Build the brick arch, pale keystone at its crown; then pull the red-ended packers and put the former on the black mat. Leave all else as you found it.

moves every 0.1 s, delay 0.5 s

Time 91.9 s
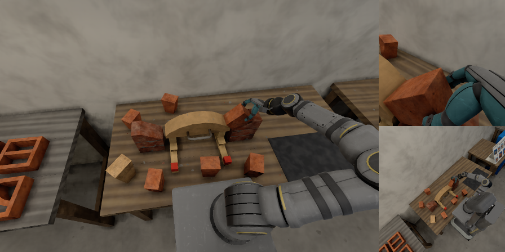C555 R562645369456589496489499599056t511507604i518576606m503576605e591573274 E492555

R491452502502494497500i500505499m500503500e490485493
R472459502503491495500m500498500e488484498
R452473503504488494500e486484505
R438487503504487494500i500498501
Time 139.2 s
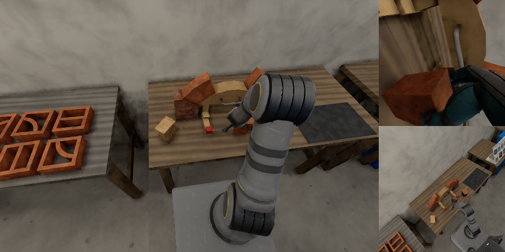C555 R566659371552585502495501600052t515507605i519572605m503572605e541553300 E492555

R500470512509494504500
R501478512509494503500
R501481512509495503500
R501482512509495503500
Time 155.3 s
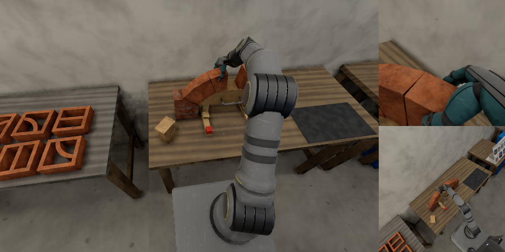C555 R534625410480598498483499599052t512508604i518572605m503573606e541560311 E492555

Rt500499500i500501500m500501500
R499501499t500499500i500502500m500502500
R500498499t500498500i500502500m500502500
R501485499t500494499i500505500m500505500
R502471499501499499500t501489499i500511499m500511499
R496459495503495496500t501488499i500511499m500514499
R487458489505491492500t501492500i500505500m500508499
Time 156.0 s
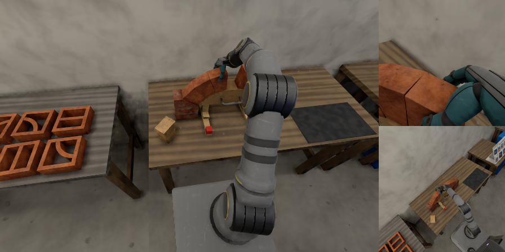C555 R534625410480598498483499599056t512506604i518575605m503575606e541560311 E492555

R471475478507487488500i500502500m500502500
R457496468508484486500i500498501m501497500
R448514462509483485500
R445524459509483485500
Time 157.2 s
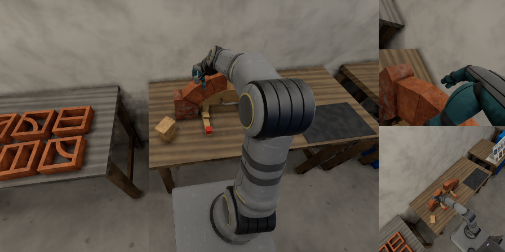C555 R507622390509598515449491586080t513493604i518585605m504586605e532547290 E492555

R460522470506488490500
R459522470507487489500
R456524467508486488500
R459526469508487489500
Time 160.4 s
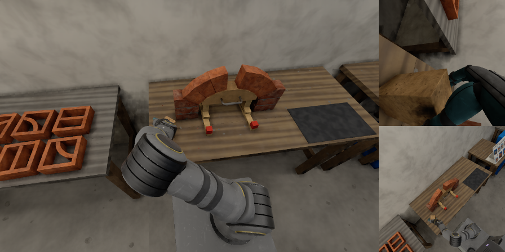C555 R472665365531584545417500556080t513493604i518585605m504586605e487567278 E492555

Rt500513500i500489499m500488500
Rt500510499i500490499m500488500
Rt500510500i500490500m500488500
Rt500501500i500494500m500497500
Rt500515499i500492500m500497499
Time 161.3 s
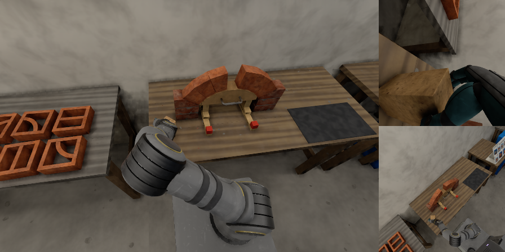C555 R472666365530584546417500556055t513504605i518571605m504572606e487568278 E492555

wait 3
R500486501
R500471501
R500452501500502500500
R502440500500504500500
R507432503497506500500t499536491
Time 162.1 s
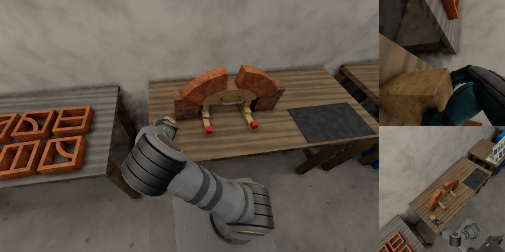C555 R472666365530584545417500556052t513507605i517571605m503572605e487568278 E492555

R515431507493508500500
R526434513489509500500
R536438518486509500500
R543441522483509501500
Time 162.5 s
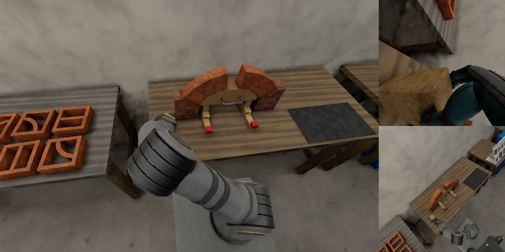C555 R472654365531584545418500557052t516508605i518572605m504572605e494560276 E492555

R546444524482508501500
R546447524481508502500
R547449523482508502500t498535491
R547451523484508502500
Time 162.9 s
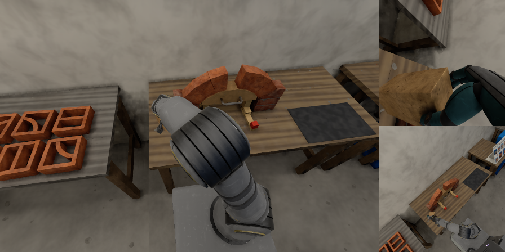C555 R479635368536588533424507564052t515508605i518572605m504572605e514548279 E492555

R548451523487509501500
R549452524491510500500
R549452523495511499500
R549453522499512498500
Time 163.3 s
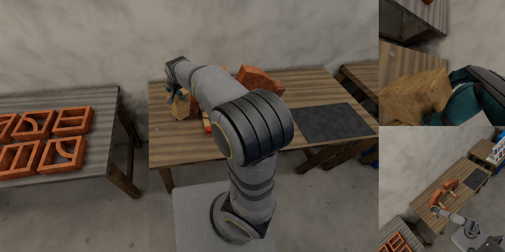C555 R494618375537592511431520569052t514508605i517572605m503572605e523547284 E492555

R549453522502513496500
R548453521507514495500
R548453521510514494500
R548453520514514493500
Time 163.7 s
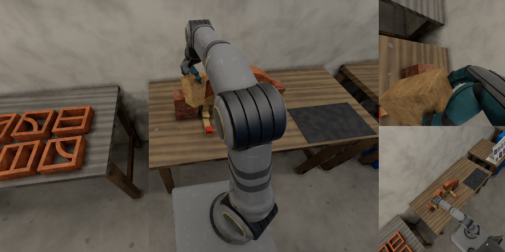C555 R509603383537593496438528573052t512508605i517572605m503573605e523549290 E492555

R549453520517515493500
R549456521519515492500
R549461524519516492500
R545476531517516492500
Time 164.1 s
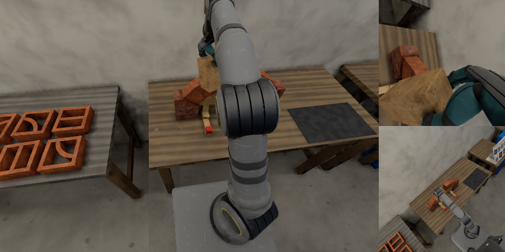C555 R523591389539592494449527582052t512508605i517572605m503573605e524550294 E492555

R540494538515515493500t502535491m500487497
R528518539510512495500
R517537536506509497500
R507549526
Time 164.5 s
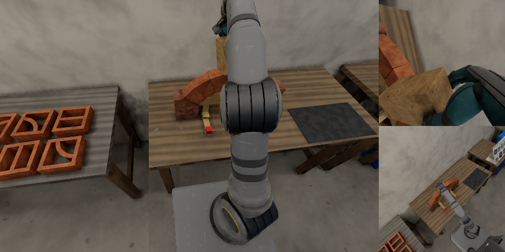C555 R539577396546589504466514593052t512508605i518572605m504573605e526551296 E492555

R502553516
R500548507
R500538502
R500523499500500500500
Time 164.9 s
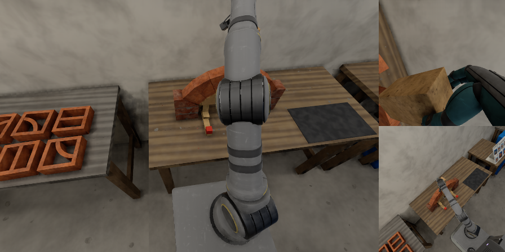C555 R552578410553584508483501599052t513508605i518572605m504572605e525557305 E492555

hold
R499502498
hold
hold
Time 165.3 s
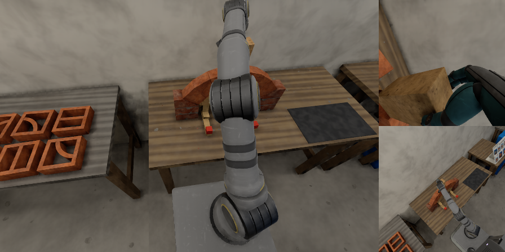C555 R553594414554584508485500599052t513508605i518572605m504572605e523559307 E492555

hold
hold
hold
R500496498
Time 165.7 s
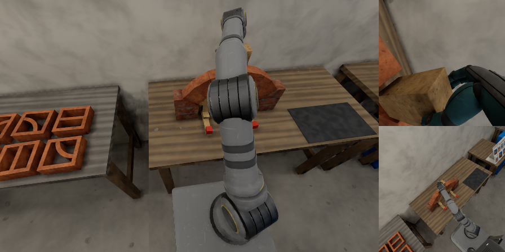C555 R552598414554584508485500599052t513508605i518572605m504572605e522559307 E492555

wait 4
R501504499500500504500
R501511498499500507500
R502518498499500507500
R501522498500500506500
R501524498
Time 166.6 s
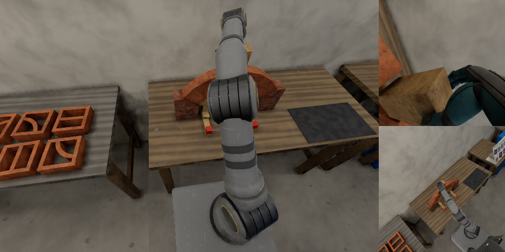C555 R552598414554584508485500599052t513508605i518572605m504572605e522559306 E492555

R500523498500500502500
R500521499e495503503
R499518499
R500514499
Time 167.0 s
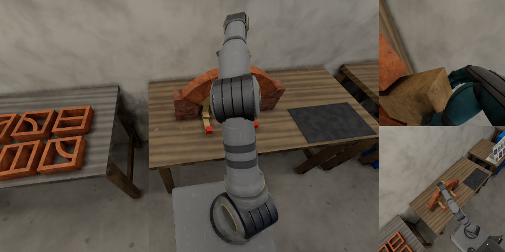C555 R553604413548587507485500599052t513508605i518572605m504572605e524558307 E492555

R500511499
R500509499
R499507499
R499504499
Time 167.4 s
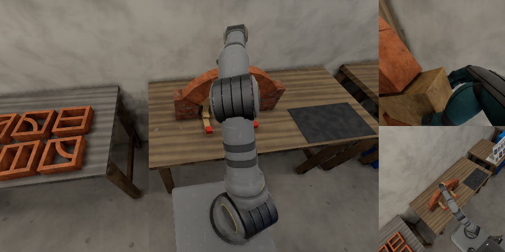C555 R553611413547588507485500599052t513508605i518572605m504572605e523559307 E492555

hold
R500501499
hold
hold
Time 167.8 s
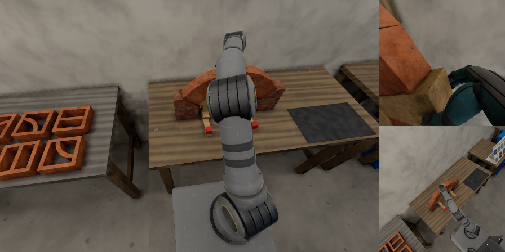C555 R553616413547588507485500599052t513508605i518572605m504572605e522560308 E492555

hold
R501502500t500518498i500488499m500493499
R501503500t501500500i500499500m500499500
Rt500499500i500501500m500501500
R501502500t500499500i500501500m500502500
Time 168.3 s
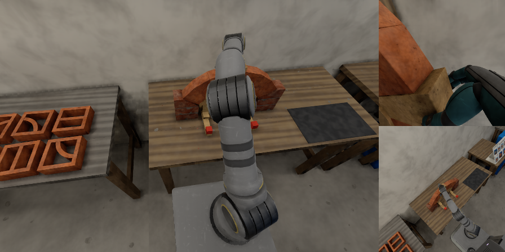C555 R553616413547588507485500599052t512508605i517572605m503572605e522560309 E492555

R501501500t500499500i500502500m500502500
R500497500t500498500i500502500m500503500
R498485499t501490499i500509500m500508500
R494472499500500501500t501488499i500510500m500513500
R487459497500500504500t501490500
R479456496499500507500t500495500i501504500m501505500
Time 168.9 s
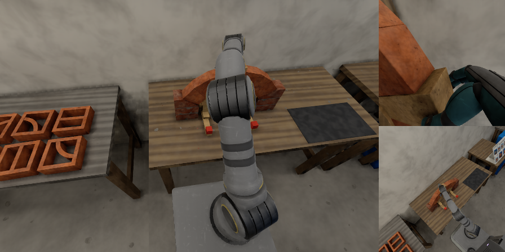C555 R553617413547588507485500599057t512505604i517574605m503575605e522560309 E492555

R464470492498500511500m501499500
R451490489498500513500
R441508486498500515500i500499500
R437517485498500515500
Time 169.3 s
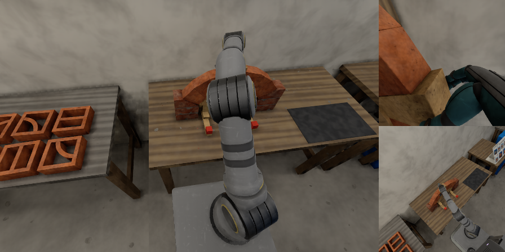C555 R552613413547588507485500599072t513498604i517582605m503582605e522560308 E492555

R437521485497500515500
R437523485497500515500
R436524486497500515500
R437524485498500515500
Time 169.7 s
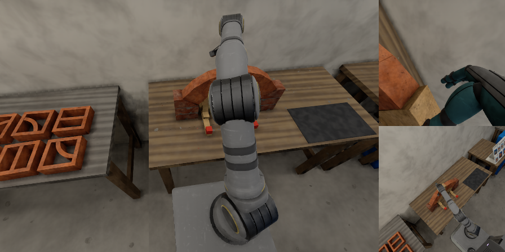C555 R539604410536593506485499599081t513493604i518586605m504586605e521556304 E492555

R437524484498500515500e485502493
R438524482498500515500
R439524479498500515500
R440524475497500515500
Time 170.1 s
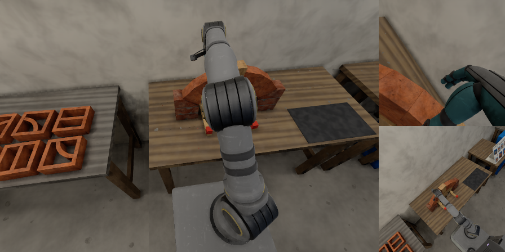C555 R520610406522598504485500599080t513493604i518585605m504586605e519555301 E492555

R443523471498500515500
R445523467498500515500
R447523463498500515500
R449524460497500515500
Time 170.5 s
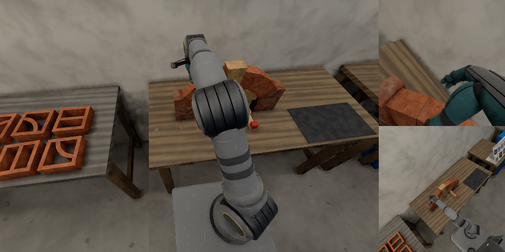C555 R496619400503600501485499599080t513493604i518585605m504586605e513556298 E492555

R450524458497500514500
R451523456498500514500
R452523455498499514500
R452524455498500515500
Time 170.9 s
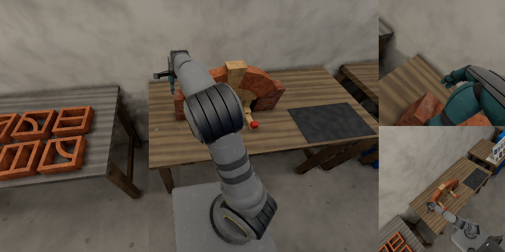C555 R479625392488599499485499599080t513493604i518585605m504586605e511555295 E492555

R453523456497500515500
R453524456497500515500
R454523457498500514500
R456522458498500514500
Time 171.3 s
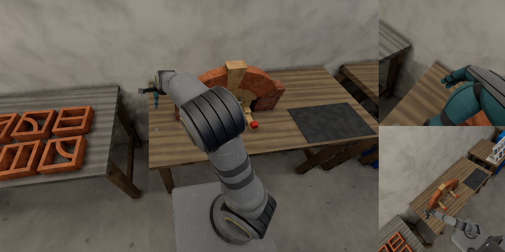C555 R462633378473596496486500599080t513493604i518585605m504586605e510553291 E492555

R462517464498500512500
R470513472498500510500
R482507483
hold
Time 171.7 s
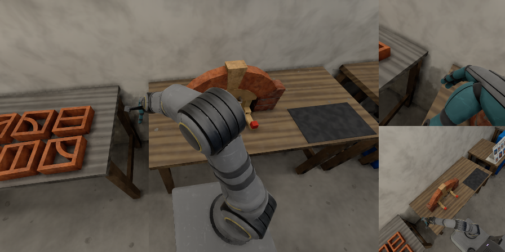C555 R443642362455589493485500599080t513493604i518585605m504586605e510554291 E492555

hold
hold
R500500500
hold
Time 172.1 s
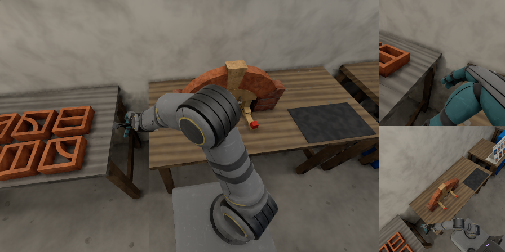C555 R431648350445583492486500599080t513493604i518585605m504586605e509556295 E492555

hold
B500498500
B500492500
R502499501 B500483500
B500473500
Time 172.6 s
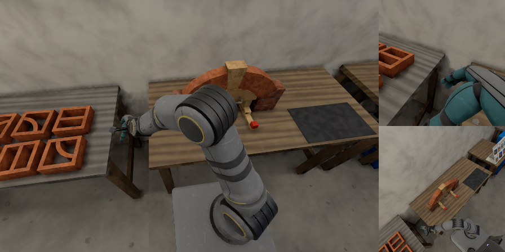C555 R429648349443582492486500599080t513493604i518585605m504586605e509557296 E492555

B500465500
B500457500
B500450500
B500443500
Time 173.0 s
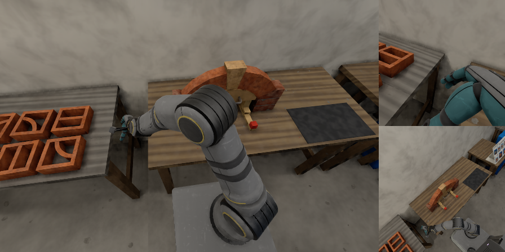C555 R430648349443582492486500599080t513493604i518585605m504586605e510556296 E492555

B500438500
B500435499
B500432499
B500430500
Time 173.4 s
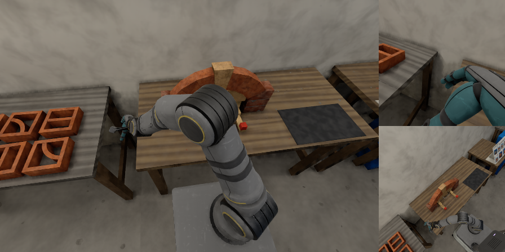C555 R430648349443582492486500599080t513493604i518585605m504586605e510557296 E492555

B500430500
B500431500
B500434500
B500437500
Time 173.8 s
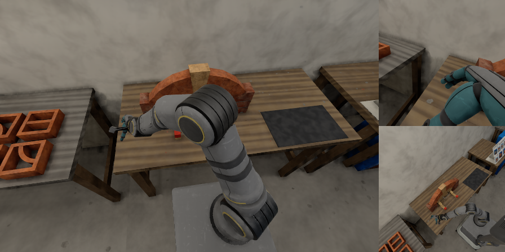C555 R430648349443582492486500599080t513493604i518585605m504586605e509557296 E492555

B500442500
B500448500
B500454500
B500462500
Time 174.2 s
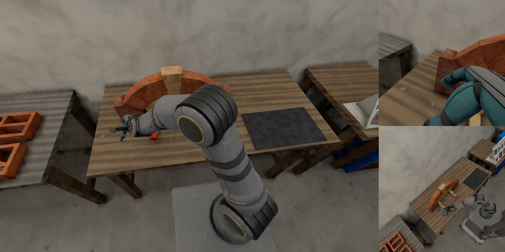C555 R429648349443582492486500599080t513493604i518585605m504586605e508557296 E492555

B500470500
B500479500
B500489500
hold
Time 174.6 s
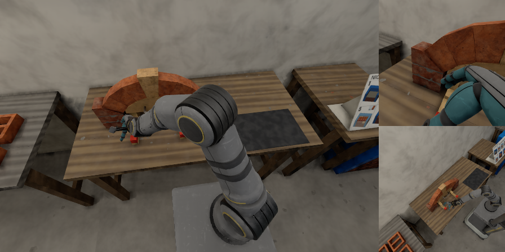C555 R429648349443582492486500599080t513493604i518585605m504586605e508557296 E492555

hold
hold
hold
R497507504t500504500i500497500m500498500
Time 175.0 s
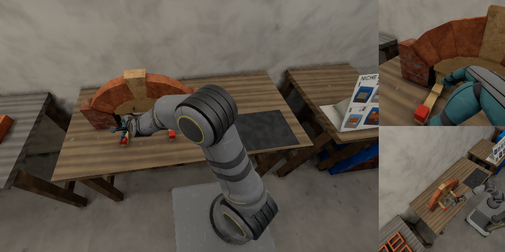C555 R429648349443582492486500599080t513493604i518585605m504586605e508557296 E492555

R491517509t500510500i500492500m500492500
R485528514t500512500i500488500m500488500
R481536518t500505501i500498500m500498500
R481540518t501516500i500490500m500495500
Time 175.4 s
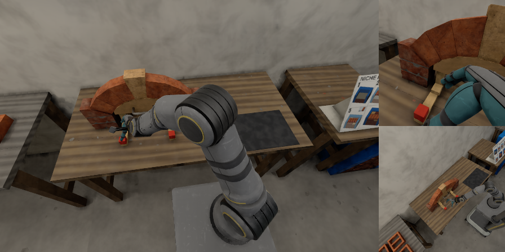C555 R429648349443582492486500599080t513493604i518585605m504586605e509557296 E492555

R483540516t500503500i500497500m500496500
R488535511t500511499i500493500m500495500
R494528507t499496500i500501500
R498517503t500496500
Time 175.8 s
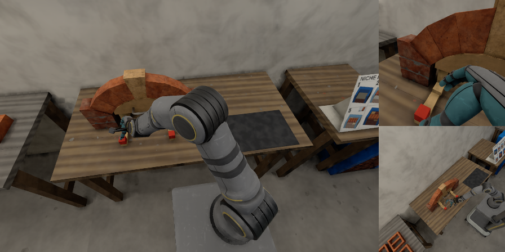C555 R426654352444582491485500599061t513503604i518576605m504577605e506560299 E492555

hold
hold
hold
hold
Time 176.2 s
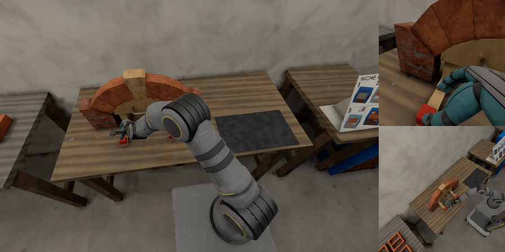C555 R420668356444582491485500599048t513511605i518571606m504573605e499573307 E492555

hold
hold
R501500501
hold
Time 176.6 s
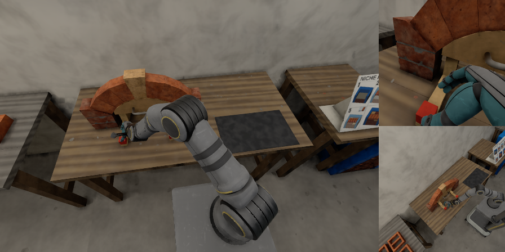C555 R420670357443582492486500599054t513506605i518572606m504573605e498575308 E492555

R502500502
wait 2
R501499500
hold
R500500500t500502500i500498500m500497500
R498507499t500504500m500499500
R496516499t501515499i500491499m500495499
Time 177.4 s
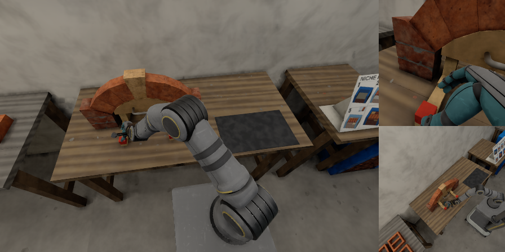C555 R420670357443582492486500599054t513506605i518572606m504573605e499575309 E492555

R494523498t500501500i500500499m500499500
R493526498t500511498i500492499m500494499
R493525498500500501500t499495500i500502500m500499500
R494521499
R497514500
hold
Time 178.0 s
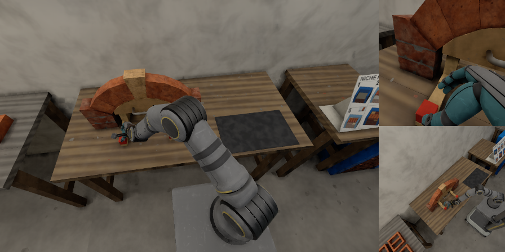C555 R419673357443582492485500599042t513514604i518567605m504570605e497578310 E492555

R500501500
hold
hold
Rt500503500i500497500m500498500
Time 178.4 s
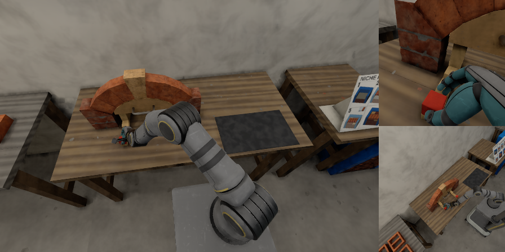C555 R417680356443582492486500599042t513513604i518567605m504568605e495584311 E492555

Rt500509500i500491500m500492500
Rt500512500i500488500m500489500
Rt500512500i500488500m499489500
Rt500511500i500494500m499489500
Rt501509498i500494499m500498499
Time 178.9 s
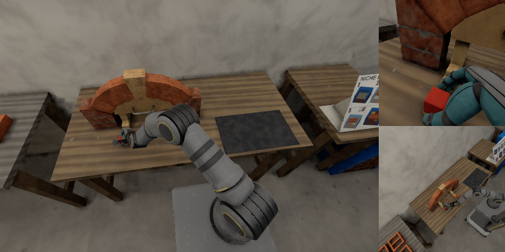C555 R417682356443582492485500599045t512511604i518568605m504568605e494585312 E492555

Rt503522493i499487496m501495497
Rt504532486i499480492m501491495
Rt503530487
Rt503532486i499476491m500486495
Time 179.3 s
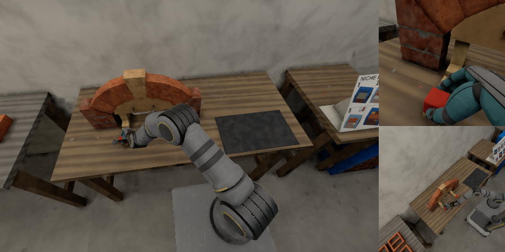C555 R417682356443582492486500599028t512519605i518559606m503559606e494585312 E492555

Ri499476492
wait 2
R502500492
R503500484
R504500476
R504500471
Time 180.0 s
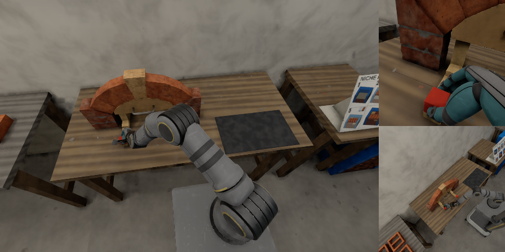C555 R417682356443582492485500599026t512521604i516559605m503559605e495585312 E492555

R504500469
R504500469
R504500469
R503500469
R503500469
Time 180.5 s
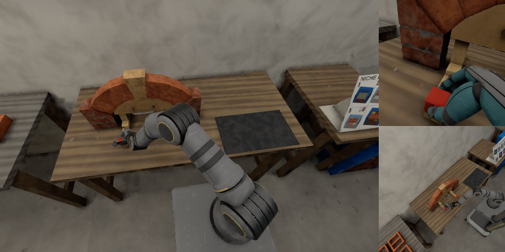C555 R417682353442581492486499599026t512522604i516560606m503561605e495584310 E492555

R503500469
R504500470
R504500470t504530488i501475491m501485495
R504500470
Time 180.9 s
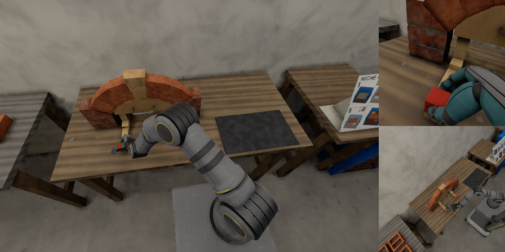C555 R419682344442581493486499599026t511522604i516560606m503561605e494581308 E492555

R504500469
R504499470
R503499470
R498499472
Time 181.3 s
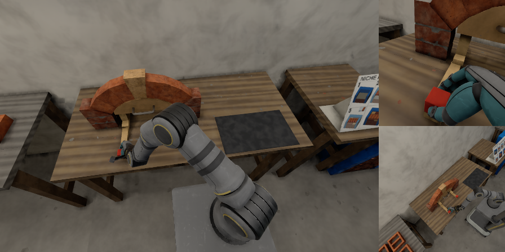C555 R420682336442581493486499599026t512522604i516560606m503561605e493579305 E492555

R491499478
R478500487t504532486
R467500496
R462499501500499500500
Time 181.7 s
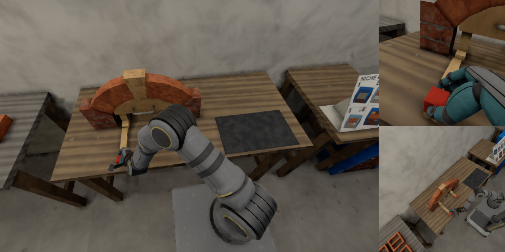C555 R421682326443582492486500599026t513521604i521559606m504560605e492577303 E492555

R465499503
R476499503
Rt505533487i495477491
hold
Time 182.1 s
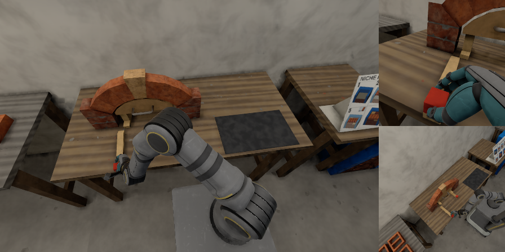C555 R418682320443582492486500599026t512520604i522558606m505559605e489577300 E492555

hold
hold
hold
hold
